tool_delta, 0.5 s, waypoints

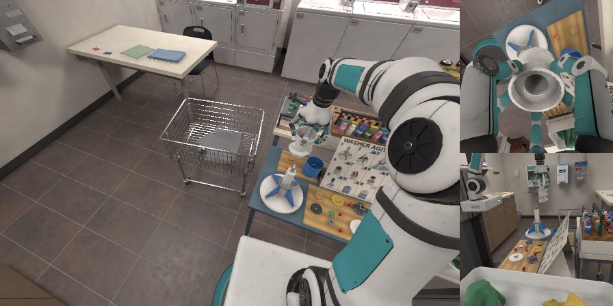R 298 513 495, 0 100 1, 98 0 -17, 76, tips 0 -45 146, 43 -14 146, 27 37 146, -27 37 146, -43 -14 146. Base. Camera 1644, 0 79 62, 100 0 0

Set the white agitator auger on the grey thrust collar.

R445492519500499500485t500512497i483506495m489486495r512485495l517506496 B500500500
